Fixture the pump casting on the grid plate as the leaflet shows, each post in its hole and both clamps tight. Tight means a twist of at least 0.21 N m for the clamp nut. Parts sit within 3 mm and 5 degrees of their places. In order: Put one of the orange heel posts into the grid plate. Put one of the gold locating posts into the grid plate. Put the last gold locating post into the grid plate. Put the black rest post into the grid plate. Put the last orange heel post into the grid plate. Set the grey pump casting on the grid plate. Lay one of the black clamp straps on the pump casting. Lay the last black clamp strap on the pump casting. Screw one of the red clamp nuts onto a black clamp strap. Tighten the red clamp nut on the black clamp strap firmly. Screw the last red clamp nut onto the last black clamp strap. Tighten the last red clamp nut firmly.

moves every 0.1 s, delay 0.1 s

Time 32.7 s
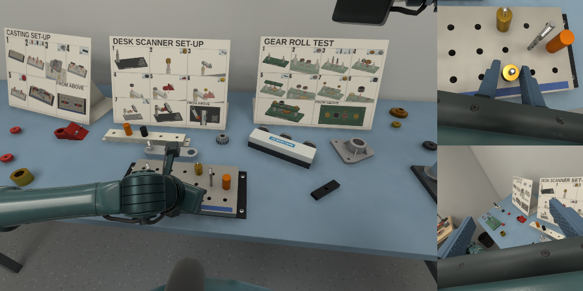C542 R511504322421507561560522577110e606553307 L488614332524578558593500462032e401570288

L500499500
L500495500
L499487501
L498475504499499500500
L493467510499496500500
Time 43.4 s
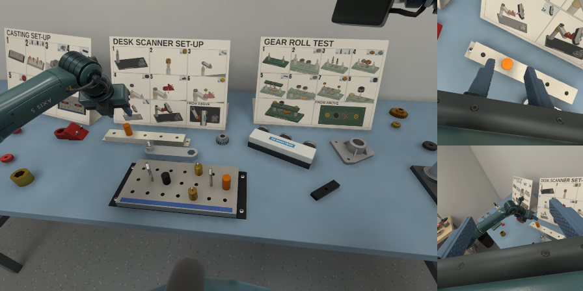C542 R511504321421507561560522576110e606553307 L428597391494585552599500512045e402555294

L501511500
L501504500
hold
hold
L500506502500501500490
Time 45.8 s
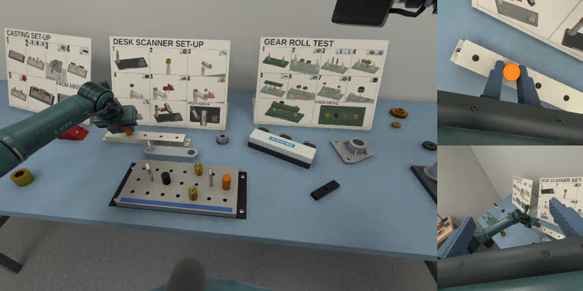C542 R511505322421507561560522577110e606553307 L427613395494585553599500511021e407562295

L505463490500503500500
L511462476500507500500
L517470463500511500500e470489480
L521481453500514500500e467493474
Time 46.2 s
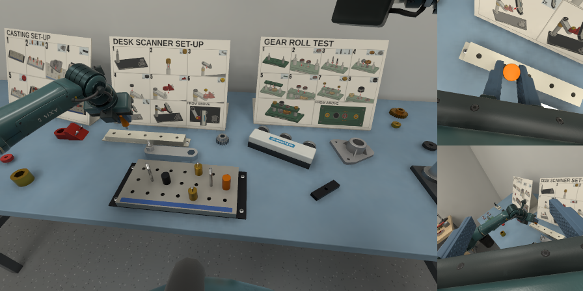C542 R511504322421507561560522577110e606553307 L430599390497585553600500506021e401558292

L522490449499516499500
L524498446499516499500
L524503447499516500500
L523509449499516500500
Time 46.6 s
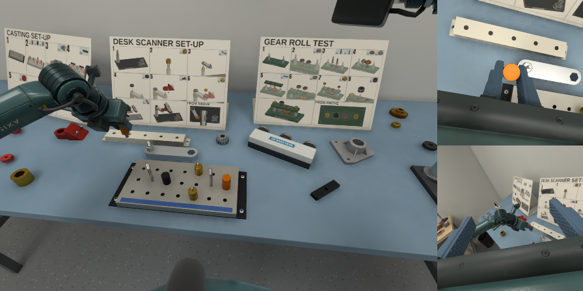C542 R511505322421507560560522577110e606553307 L439594370508584553599500485021e389556281

L521514452499515500500
L518523461499512499500
L513530471499508499500
L507528484499505500500
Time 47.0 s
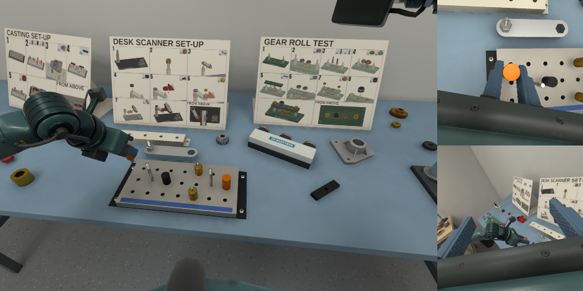C542 R511504321421507560560522577110e606553307 L447599350518585550594500466021e382559272

L503519493500502500500
L501509499
hold
hold
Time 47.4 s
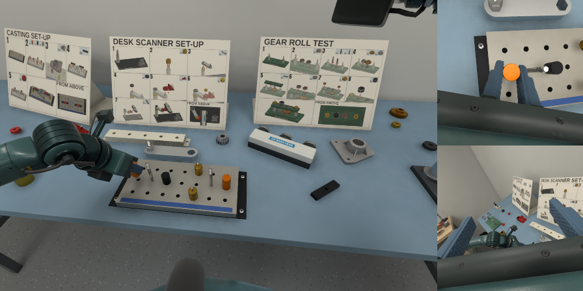C542 R511505322421507561560522577110e606553307 L449608346521585549592499462021e382562269

L500500500
hold
L500501500
L500503499
L500505499
L500505499
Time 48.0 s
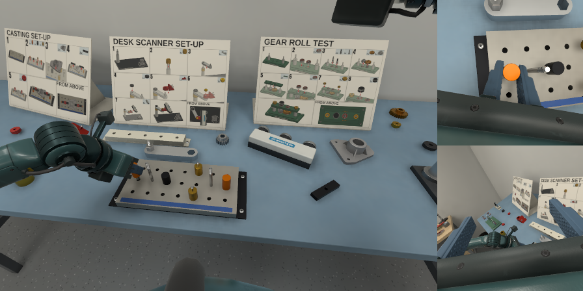C542 R511504322421507561560522577110e606553307 L449609346521585549592499462021e382562269

L500505500
L500505500
L500506500
L500505500
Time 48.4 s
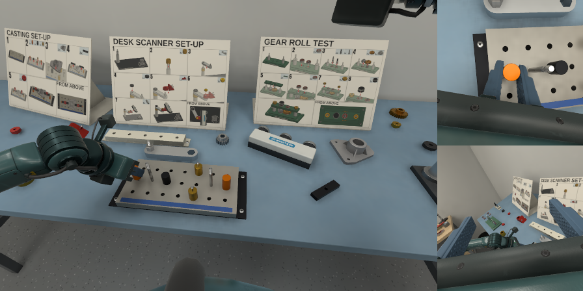C542 R511505322421507561560522577110e606553307 L449611346521585549592499462021e382563269

L500505500
L500505500
L500505500
L500504500
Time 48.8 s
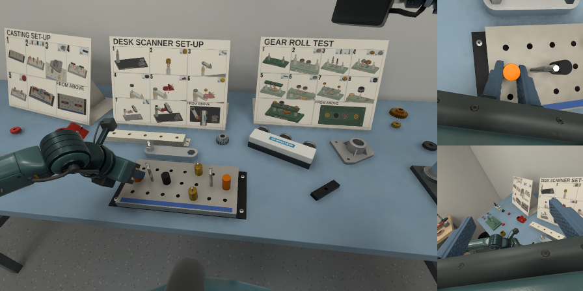C542 R511505322421507561560522577110e606553307 L449613346521585549592499462021e382564269

L500503499
Le499497500
hold
hold
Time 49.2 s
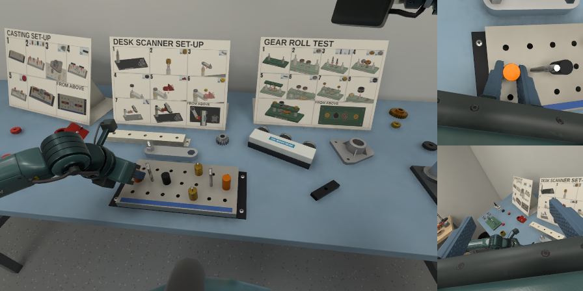C542 R511505322421507561560522577110e606553307 L449613346521584549592500462021e382564269

L500500500500500500500
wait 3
R502503505499502499466 L500500500500500500512
R505507512499506498500
R511514523498511496500 L500496500
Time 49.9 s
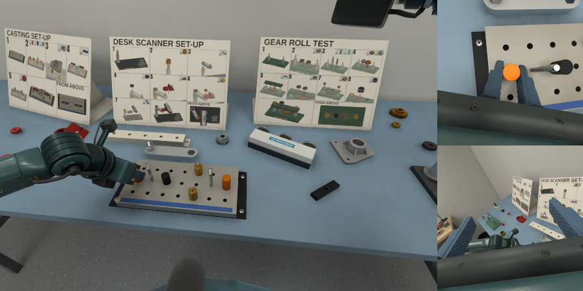C542 R511505322421507561561522576105e606553307 L449613346521584549592500462021e382563269

R516520533496516494500 L499491499
R521525541494520493500 L496479498499499500500
R523528545494522493500 L492468495499497500500
R524530547493524493500 L482463489500494500500
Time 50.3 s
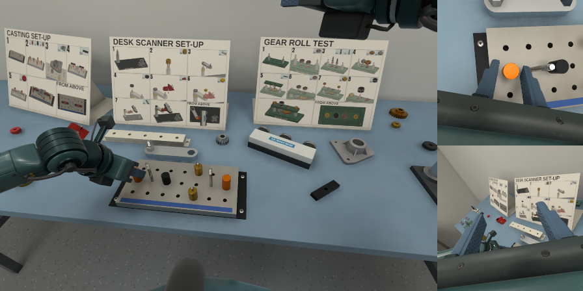C542 R517513335437516576577521560076e607553305 L448609345520585549593499462033e381562269

R525530546492524493500 L472464482499491500500
R525529544491524494500 L464467478499488500500
R526530544491524495500 L461471476499487500500
R528530542490525496500 L460475475499486500500
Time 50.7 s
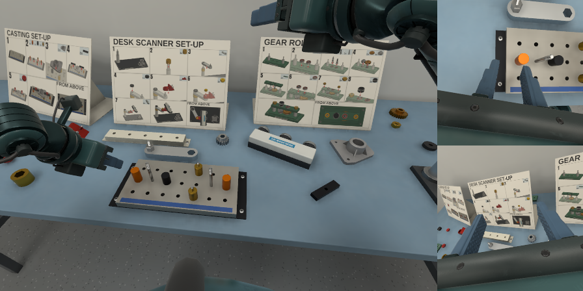C542 R527525354467531589594517529076e605554307 L438594339514585551597499474033e375555260

R531531539489525497500e490499507 L458477474499486500500
R534532534489526498500e497490504 L457478474499486500500
R537533530489527499500e501481502 L457477473499485500500
R541534526488528500500e503478501 L458478473498485500500
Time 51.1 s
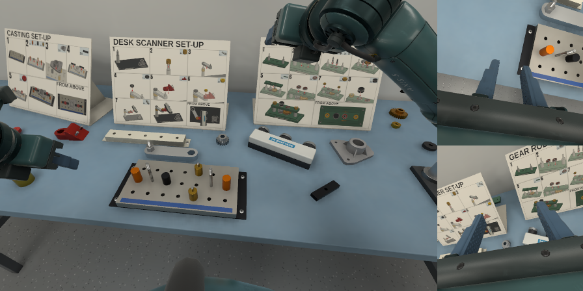C542 R540539371501545589599514491076e602553309 L421584328504585552600499494033e370548244

R543534521488527501500e503478500 L458478473499486501500
R546534516488527502500e504480499 L458479473499486501500
R547532510489527503500 L458479473499486500500
R547532505490526504500e505485497 L462481475499487500500e502493478
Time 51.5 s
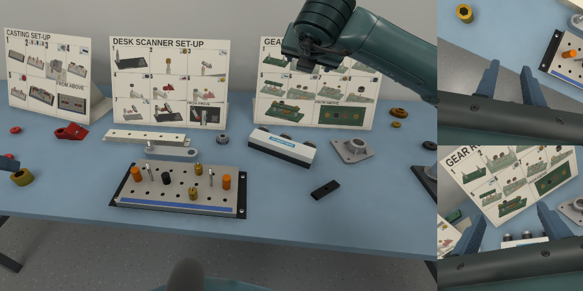C542 R558552381534559573587510452076e604544309 L403575316493586550599500515033e369541226

R547533501490525505500e506489496 L467484479499489500500
R549530497491525506500e507499495 L476488485499492500500e504497485
R547533494491524507500 L485494490499495500500
R546532494493524507500e505507497 L494497496e502496494
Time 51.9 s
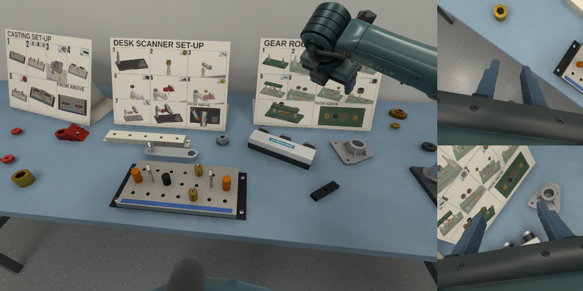C542 R578567382552571547562506422076e606542308 L390569308485587547595499530033e370540214

R544533494494523507500e506510495 L498499499500499500500
R541533494495521507500
R539536494495520508500
R534537495496518507500
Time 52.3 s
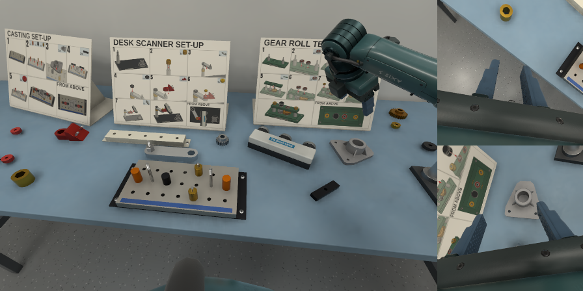C542 R596580379556580522533503406076e608546306 L388568306484587547595500533033e370540213

R530539495497516506500
R522539497499511505500
R515537498499508503500
R508529499
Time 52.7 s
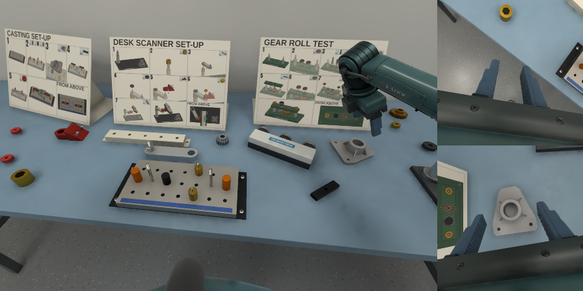C542 R609596378551586505510500401076e609552304 L388568307484587547595500533033e370539213

R502519500
R500509500501500500500
hold
hold
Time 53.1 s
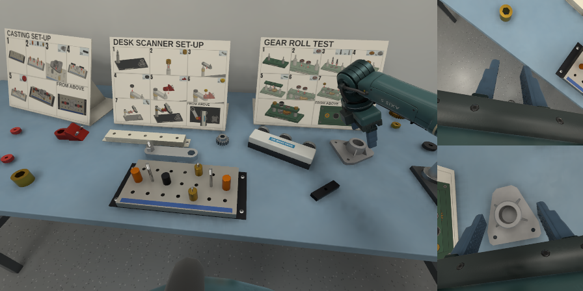C542 R611605377550587503507500400076e608555304 L388568307484587547595500533033e370539213

hold
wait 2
R499502503
R498506505500499500488
R499514505
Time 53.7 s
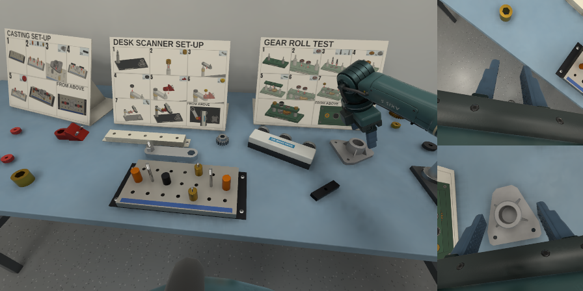C542 R611605378550587504506500400076e608555304 L388568307484587547595500533033e370539213

R502520504500499500500
R505522502
R505521501
R504516500
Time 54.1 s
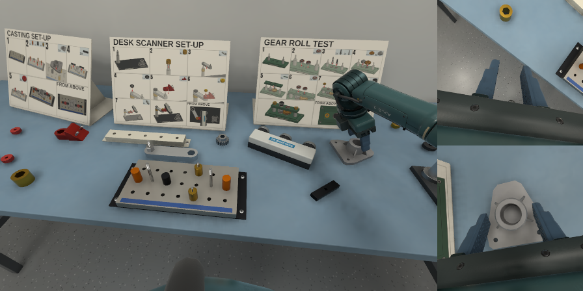C542 R612613379550587504508500400064e606558305 L388568307484587547595500533033e370539213

R503511500
R502505500
hold
hold
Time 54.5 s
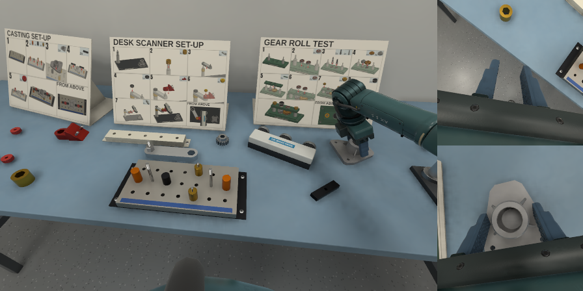C542 R613618379550587504508500400064e606560305 L388568307484587547595500533033e370539213

R499500500500500500460
R500500500500500500460
R500500500500500500460
R500500500500500500460
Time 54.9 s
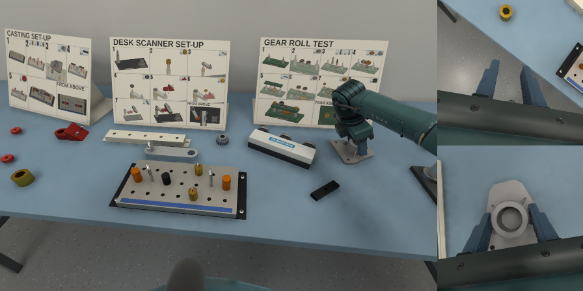C542 R613618379550587504508500400050e606560305 L388568307484587547595500533033e370539213

R500500500500500500490
R500500500500500500490
R500500500500500500490
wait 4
R500494500
R500487500
R499473500500499500500
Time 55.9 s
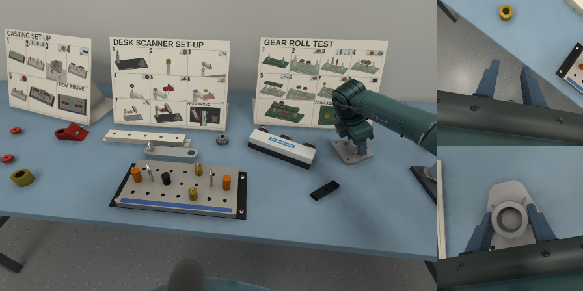C542 R613617379550587504508500400050e606560305 L388568307484587547595500533033e370539213

R496461499500498500500
R488454498500493500500
R479453496500487500500
R469458494500480500500
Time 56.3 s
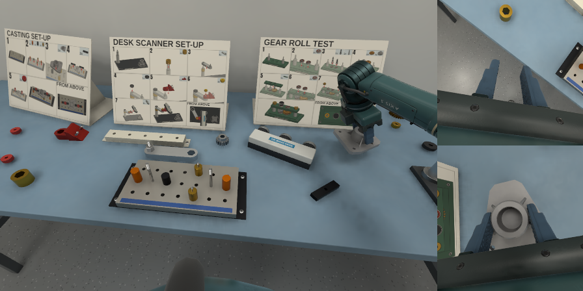C542 R611603379549587506513500401050e609554304 L388568307484587547595500533033e370539213

R461465492500475500500
R454475491500471500500
R451482491500469500500
R449489490499469500500
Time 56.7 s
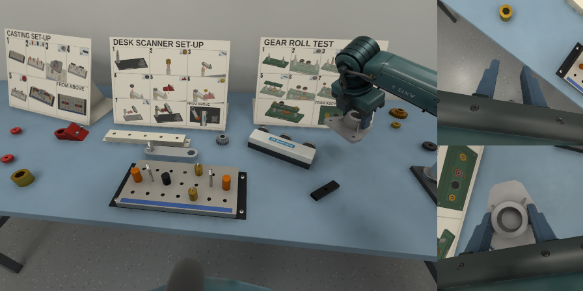C542 R596589376545587523545500411050e613550301 L388568307484587547595500533033e370539213

R449493490499469500500
R448497489500468500500e500498500
R448498489500468501500e499498501
R448499489500468501500e497499503
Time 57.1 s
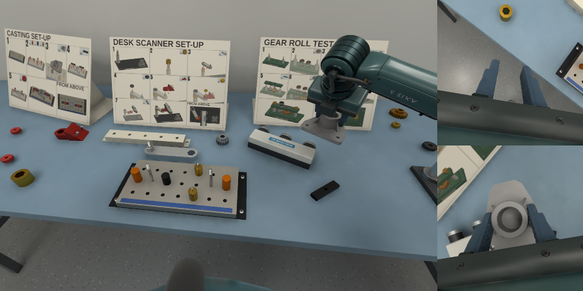C542 R574586371531586540580499440050e614549300 L388568307484587547595500533033e370539213

R447499489500468500500e495500505 Le501498498
R447499488500468500500
R447499487500468500500
R448500486500469500500
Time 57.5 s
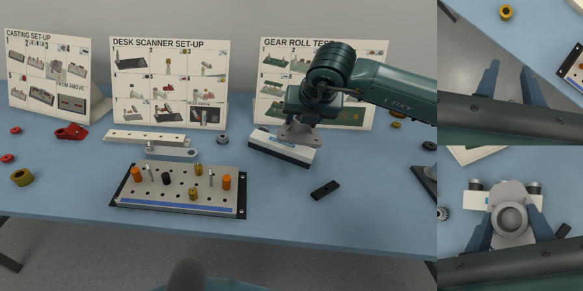C542 R553585366510587549598499482050e612549302 L388568306484587546595500533033e370538213

R447499486500469500500
R448498486500468500500
R448498485500468500500
R448499485500469501500e484500512
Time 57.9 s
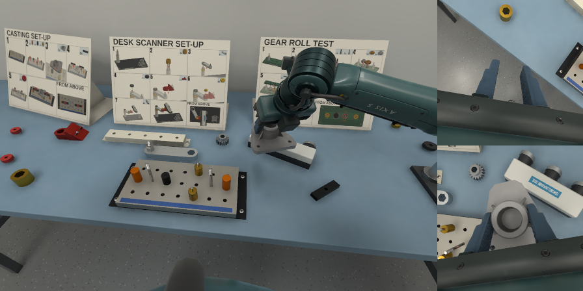C542 R531585360487587548596499528050e607550306 L388568307484587547595500533033e370538213

R448499484499469501500
R449500484500468500500
R450501484500468500500
R450503484500469500500
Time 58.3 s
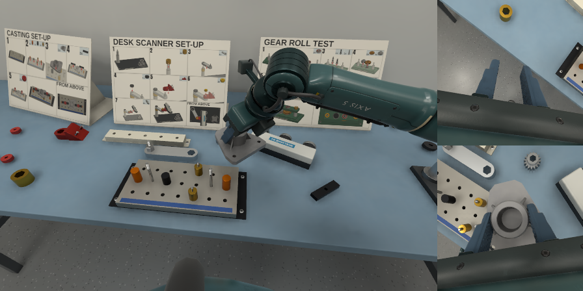C542 R509586354467587537574499567050e599551312 L388568307484587547595500533033e370538213

R451504484500470500500
R452508483500470500500
R455513484500471501500
R463520486501475501500
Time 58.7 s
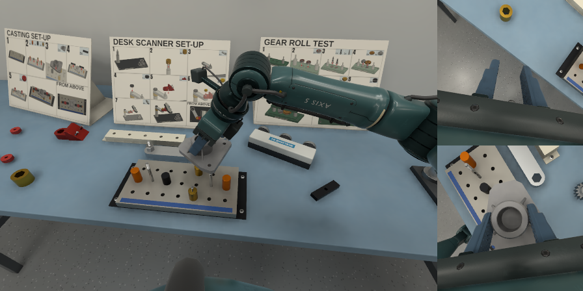C542 R488588347454587519538499593050e586553318 L388568307484587547595500533033e370538213

R472524489501481500500
R484521494500489500500
R494515498
R500507500
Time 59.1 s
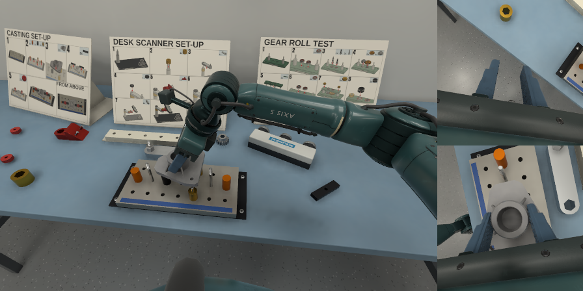C542 R476597342451587506510499600050e576559319 L388568307484587547595500533033e371538213

hold
hold
R501499500
R501500500
R501502500
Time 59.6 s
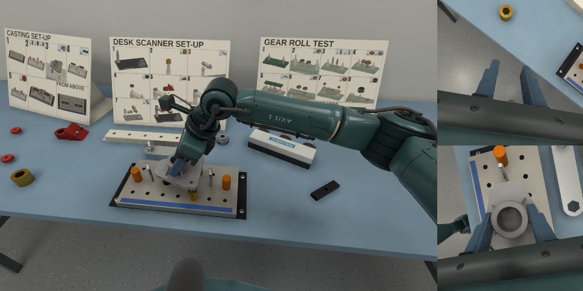C542 R476599342450587505510499600050e576560319 L388568307484587547595500533033e371538213

R501504499
R500504500
R500504500
R500505500
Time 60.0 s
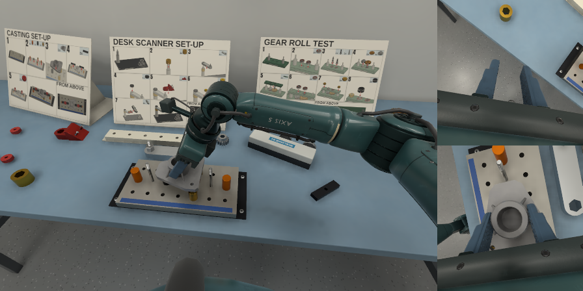C542 R476601342450587505510499600050e576561319 L388568307484587547595500533033e370538213

R501505499
R501505500
R500505500
R500505500
